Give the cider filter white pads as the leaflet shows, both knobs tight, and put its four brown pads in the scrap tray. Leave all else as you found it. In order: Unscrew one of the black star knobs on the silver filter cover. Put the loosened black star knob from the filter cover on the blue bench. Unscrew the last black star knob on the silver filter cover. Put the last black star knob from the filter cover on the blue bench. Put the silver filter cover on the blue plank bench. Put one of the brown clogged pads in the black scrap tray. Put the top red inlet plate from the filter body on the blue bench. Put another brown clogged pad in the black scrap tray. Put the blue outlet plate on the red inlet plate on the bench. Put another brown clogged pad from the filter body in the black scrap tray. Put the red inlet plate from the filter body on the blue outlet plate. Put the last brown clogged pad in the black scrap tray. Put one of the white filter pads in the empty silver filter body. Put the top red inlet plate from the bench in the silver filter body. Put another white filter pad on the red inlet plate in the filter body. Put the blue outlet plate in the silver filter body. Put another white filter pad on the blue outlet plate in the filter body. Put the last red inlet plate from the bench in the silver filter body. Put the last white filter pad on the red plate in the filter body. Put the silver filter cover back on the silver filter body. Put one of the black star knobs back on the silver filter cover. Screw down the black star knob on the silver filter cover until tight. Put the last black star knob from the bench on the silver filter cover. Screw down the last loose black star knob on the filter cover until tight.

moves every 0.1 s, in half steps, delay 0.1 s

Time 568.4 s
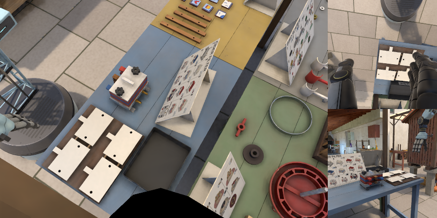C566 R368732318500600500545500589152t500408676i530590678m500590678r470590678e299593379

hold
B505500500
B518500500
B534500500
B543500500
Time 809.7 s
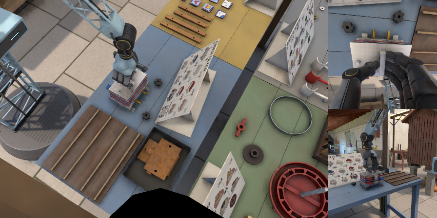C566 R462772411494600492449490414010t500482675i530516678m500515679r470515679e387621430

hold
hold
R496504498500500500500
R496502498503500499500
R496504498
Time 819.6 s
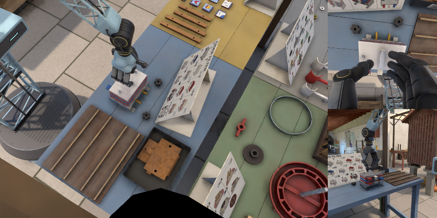C566 R466762411498600496459495409045t500461675i530529678m500529678r470529678e382616426

R588530539504414500500t500497500e553556465
R595552543504402500500t500500501e565574459
R589572540504396500500t500502500
R580586536504396500500t500503500
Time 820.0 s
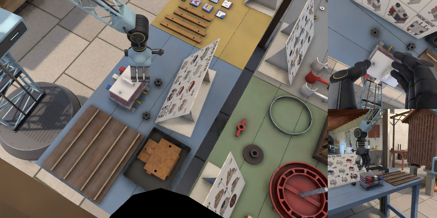C566 R484768420499600497520497402056t500457676i530537678m500536678r470536678e394630419

R568594530504400500500t500503500
R555592525504408500500t500503500
R537576519503430499500t500503500
R524554511503452499500
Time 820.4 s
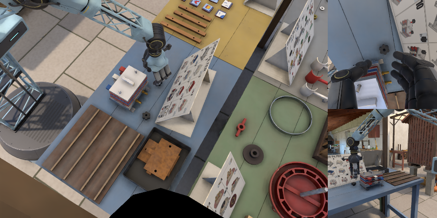C566 R496786425499600499577501436053t500460676i530537678m500536678r470536678e406650414

R512526508502476496500
R504510502
R500500500501500498500
hold
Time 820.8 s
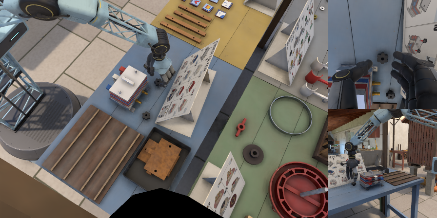C566 R499791427500600500586500449052t500461676i530537678m500536678r470536678e407653413

hold
R498486499
R496472498500502500500
R499476497
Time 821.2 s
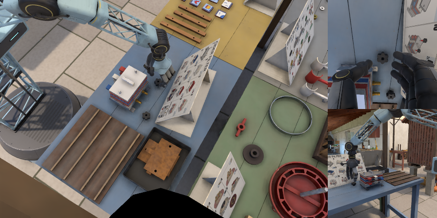C566 R499790427500600500586500448052t500461676i530537678m500536678r470536678e406651412

hold
hold
R500498500
hold
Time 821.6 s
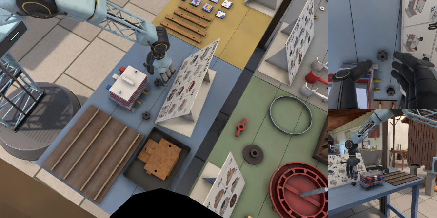C566 R499788426500600500585500448052t500461676i530537678m500536678r470536678e406651412

hold
R500528500
R499554502
R497564501500498500500
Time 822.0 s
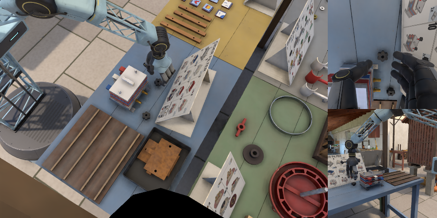C566 R499790426500600500585500448052t500461676i530537678m500536678r470536678e407654413

R500550500
R500536500
R499530502
R499520502
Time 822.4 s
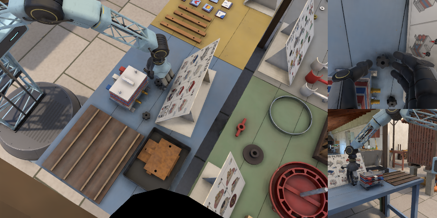C566 R499800426500600500586500449052t500461676i530537678m500536678r470536678e409658413

hold
hold
hold
Rt500503500i500497500m500497500r500497500
R502498501t500507500i500494500m500494500r500494500
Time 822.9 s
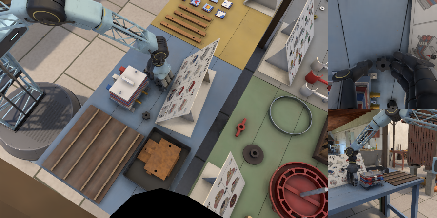C566 R499802427500600500586500449051t500461676i530536678m500536678r470536678e410660413

Rt500510500i500490500m500490500r500490500
R499500502t500511500i500489500m500489500r500489500
Rt500503499i500499500m500499500r500499500
Rt500501500i500501500m500501500r500501500
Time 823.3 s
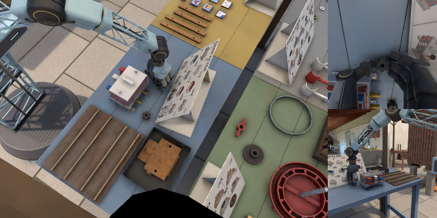C566 R499802427500600500586500448034t500470676i530526678m500528678r470526678e410660413

Rt500499500i500499500r500499500
R500498500t500501500i500499500m500499500r500499500
R500486500t500504499i500498500m500498500r500498500e497494492
R500468500t500505499i500499500m500497500r500499500
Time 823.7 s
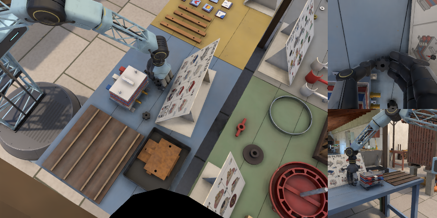C566 R499801427500600500586500448035t500470676i530527678m500529678r470527678e410659413

R501440498
R499418497i500499500m500496499r500499500
R500402500t500504499i500498500r500498500
R498400499m500495499
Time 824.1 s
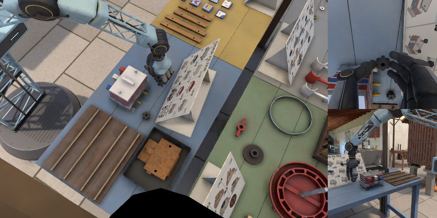C566 R499789427500600500586500449034t500472675i530526678m500529678r470526678e407653412

R500400500t500504499
R498402499t500505499i500498500m500494499r500498500
R500416500t500506498i500498499m500494498r500498499
R500434500t500506498m500493498
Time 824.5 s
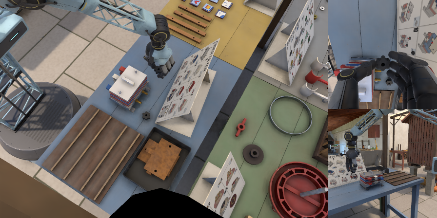C566 R499767427501600500586500448033t500473675i530524678m500529678r470523677e400639412

R500464500t500507498m500492498
Ri500499500
R500500500t500507498i500499500m500491498r500499500
hold
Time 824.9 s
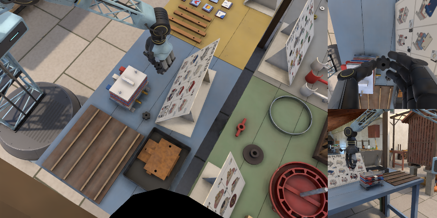C566 R499763427500600500586500448032t500474675i530522677m500529678r470522677e398637413

Ri500499500r500498500
R496498500500486500500i500499500m500490498
R489498500500458500500
R484496497500430500500e492496464
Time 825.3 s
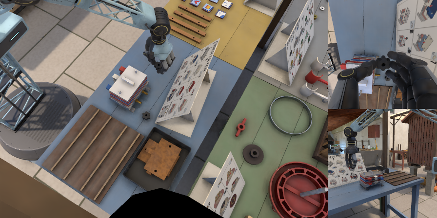C566 R498763427500600500589500454032t500474675i530522677m500529679r470521677e398637412

R477496496500410500500
R476496496500402500500
R474496499500400500500
R475494497500400500500
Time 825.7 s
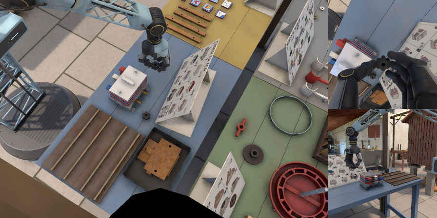C566 R493762426500600500597500524032t500474675i530521677m500529679r470520677e395635403

R475496497502400501500
R475496497501400503500
R477498498499400502500e489506451
R476496500500400500500
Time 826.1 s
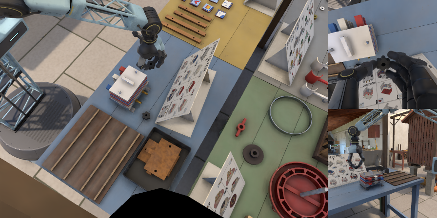C566 R488761426500600500558500581032t500474675i530521677m500529679r470520677e393635394

R475496497500402500500
R475498497500402500500
R476500500500400500500
R476500500502400501500
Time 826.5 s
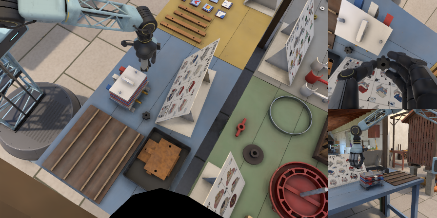C566 R483761426500600500492500600032t500474675i530521677m500529679r470520677e390636385

R475498497502400501500e489516451
R475500497500400500500t500507499i500499500m500489497e491518452
R477500498500400500500e491518457
R476502500500402500500e492520459
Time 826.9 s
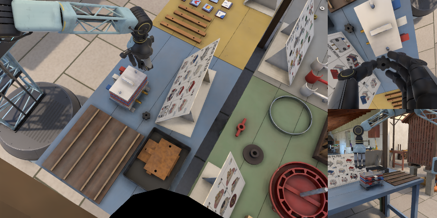C566 R479761426500600500429500571032t500474675i530521677m500529679r470520677e388639376

R476502500500402500500e493524457
R477504498500400500500r500499500
R477508498500400500500t500506498m500490497
R477514498500406500500t500505498r500500501
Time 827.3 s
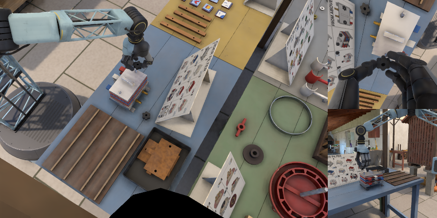C566 R474762425500600500400500508032t500474676i530520677m500529679r470520677e386643367

R483520499500428500500t500504499i500501501m500491498
R489528500502454501500
R496520500500478500500r500501500
R498510499500492500500t500504499
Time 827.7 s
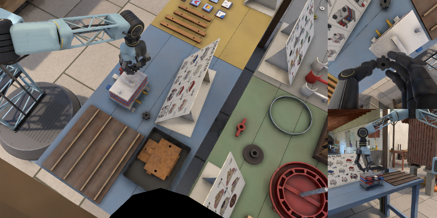C566 R471766425500600500404500471032t500474676i530521678m500529679r470520678e387648363

Rm500492498
Rt500503499i500501500r500501500
hold
R500498500
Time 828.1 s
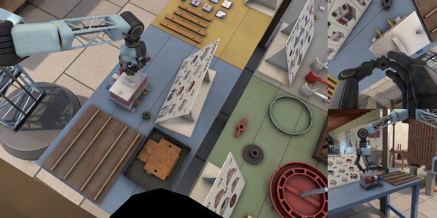C566 R471766425500600500404500470032t500473676i530522678m500529679r470521677e387648363

Rt500504499m500491498
R501500503t500505499i500499500
R501504503t500506499r500499500
R501508503
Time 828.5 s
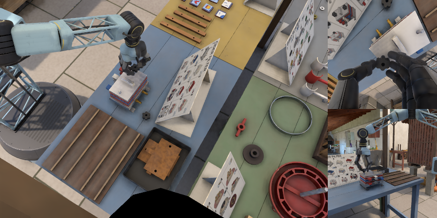C566 R472767426500600500404500471032t500473676i530522678m500528679r470522677e387648364

R500512500m500492498
R500516500e506514496
R500520500t500504499i500501500m500493498r500501500
R499516502t500503499m500493498
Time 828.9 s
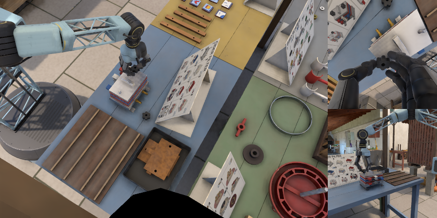C566 R472769426500600500404500471032t500473676i530521678m500529679r470521677e388650363

R499514502t500502499m500494498r500502500
Ri500501500m500494499
Rt500503499m500494499
Rt500506499i500499500m500491499r500499500
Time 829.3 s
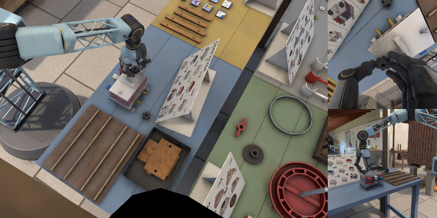C566 R472770426500600500404500471032t500473676i530522678m500529678r470522677e388650363

Rt500507498i500498499m500490498r500497499
Rt500508498
R498506499500518500500t500506498m500491498
R498506499500554500500
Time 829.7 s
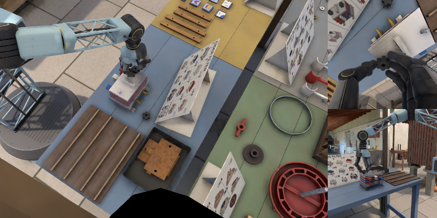C566 R472770426500600500403500474031t500474676i530521677m500529678r470520677e388650363

R496504498500582500500r500501500
R496504498500594500500m500491498e499472526
R496504498499596502500m500490498r500500501
R496504498499596502500t500508498r500499500
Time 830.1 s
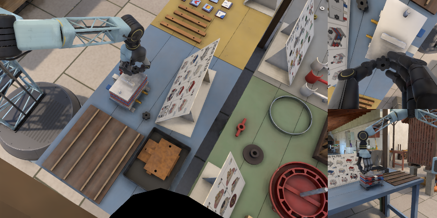C566 R471771425500600500406500534031t500473676i530521677m500528678r470521677e388644368

R497502501500596500500i500499500
R497500501500598500500m500492498
R497502501500598500500e499472537
R496502500500600500500
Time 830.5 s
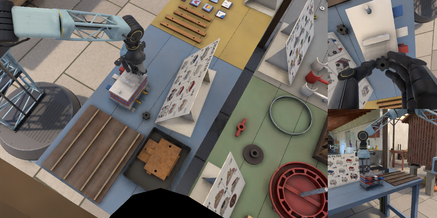C566 R471771424500600500448500585031t500473676i530520677m500527678r470520677e388638376

R496502500500600500500
R496502500499600502500t500508498i500501500
R495502502499600502500m500493498r500501500
R495502502500602500500
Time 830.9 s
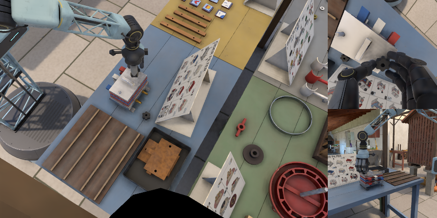C566 R471771424500600500515500599031t500473676i530520677m500527678r470520677e387632385

R495500502500604500500t500507498e500476544
R497502503500606500500
R497502503500606500500
R496500505500604500500
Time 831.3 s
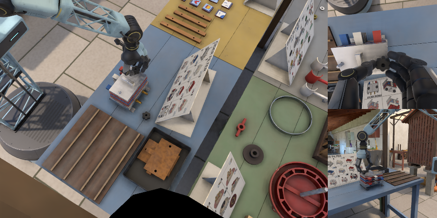C566 R471771424500600500571500570032t500473676i530521677m500528678r470521677e387628392

R498500504502604501500t500508498i500499500m500491498r500499500
R498500504502604501500
R498500504500606500500
R498500504499608502500
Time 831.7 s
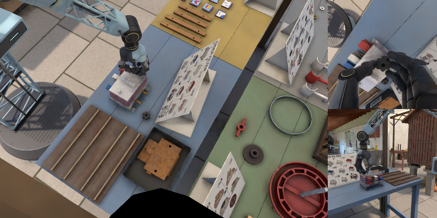C566 R470771425500600500600500505031t500474676i530520677m500529678r470520677e387625402

R500500504499608502500t500506498i500501500m500491498e501492551
R501500503500608500500t500505498m500491498r500501500
R499500502500610500500t500504499m500492499
R499500502500610500500
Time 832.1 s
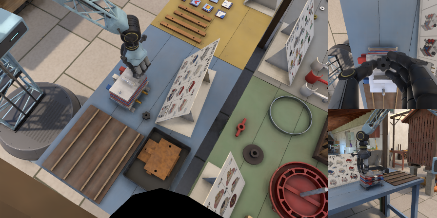C566 R470771425500600500569500428032t500474676i530521677m500529678r470520677e387622415

R499502502499608502500
R499502502500608500500m500491498
R500502500500608500500
R498502499500608500500
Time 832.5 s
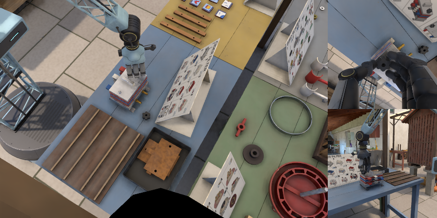C566 R471771426500600500509500400032t500474676i530521677m500529679r470521677e387622424

R498502499499608502500e502504549
R498502499499608502500
R498502499500608500500
R497502501500608500500
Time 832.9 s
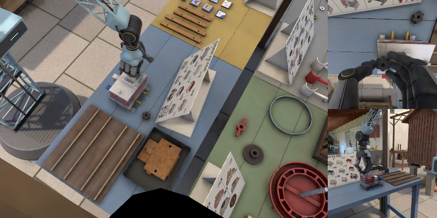C566 R471771425500600500438500421032t500473676i530521677m500528678r470521677e388622434

R497502501500610500500
R497502501499610502500
R497502501499598502500
R497502501499572502500
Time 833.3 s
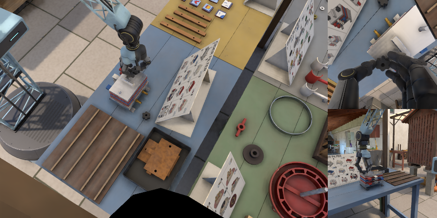C566 R472771425500600500401500486032t500473676i530521677m500528678r470521677e388624445

R497502501500550500500
R497502501500540500500
R496502500500540500500e500522553
R496504500499540502500e502542593
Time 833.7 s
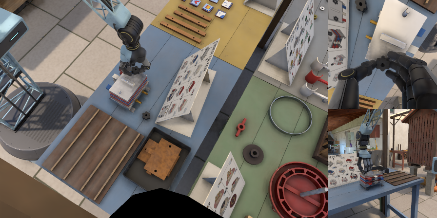C566 R472771425501600500403501523032t500473676i530521677m500528678r470521677e388626451

R497502503499536502500e502558613
R499502502500522500500t500507498e502544580
R497502501500508500500t500508497
hold
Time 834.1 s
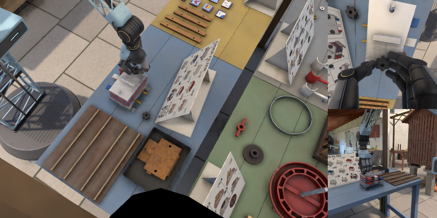C566 R471771425501600500410501543032t500472676i530521677m500527678r470521677e388635469

Rt500508498
Rt500509498i500499500m500492498r500499500
Rt500504499m500496499
R497500501t500500499i500501500m500500501r500501500e500506511
R497496501t500499500m500501500e499510517
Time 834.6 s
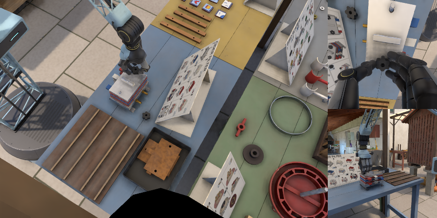C566 R471771425500600500410500543033t500472676i530520677m500528679r470520677e388635470

R499494502i500502500r500502500e498510519
R499490502500478500500t500500499i500502500m500501500r500502500e496498505
R499488502500442500500t500499500i500502500m500502500r500502500e495482482
R499488502500412500500t500496499i500506500m500505499r500506500e496472465
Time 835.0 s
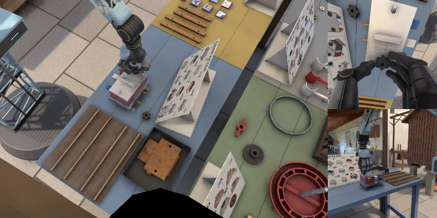C566 R471770425500600500406500534036t500469676i530522677m500529679r470522677e387636472

R500492500500402500500t500492500i500510501m500508500r500511501
R500496500500400500500t500490499i500512501m500508499r500512501
R498500499500400500500t500494500m500505500r500509501
R498498499500398500500m500501500
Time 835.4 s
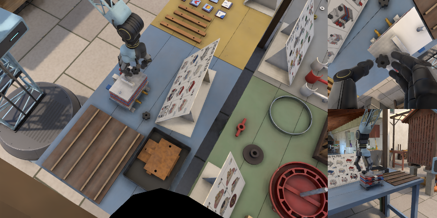C566 R471769426500600500409500459053t500461676i530534678m500537678r470534678e387629462

R497500501500398500500
R499498502500398500500t500501500
R498500499502398501500i500501500r500501500
R498498499502398501500
